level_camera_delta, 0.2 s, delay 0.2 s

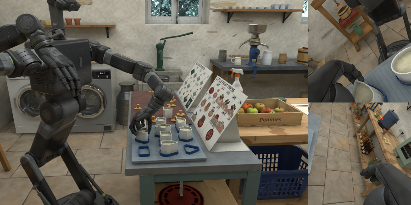R -296 225 824, 0 100 0, 89 0 -45, 96, tips 15 -12 123, 21 106 124, 4 106 125, -13 107 122, -28 104 102. L -58 523 1121, 1 100 0, 100 -1 8, 45, tips 15 -16 125, 24 -76 125, 6 -76 125, -10 -43 56, -22 -42 51. Base. Camera 587, 0 32 95, 100 0 0

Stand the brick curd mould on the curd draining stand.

R500500500500500500500 L500500500500500500507t500503500i499496500m500496500r500502502l500501502 B500500500
